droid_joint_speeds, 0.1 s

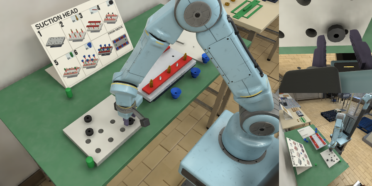R joints -29 32 5 122 -13 30 21, 417 228 48, 0 0 -100, 17 -99 0, 38. Torso joints 529. Base. Camera 31 583 769, 46 -50 -73, -74 -67 0

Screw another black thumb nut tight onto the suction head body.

[0.00, 0.09, -0.02, -0.01, 0.01, -0.07, 0.02, 0.49, 0.000, 0.000, 0.000, 0.00]
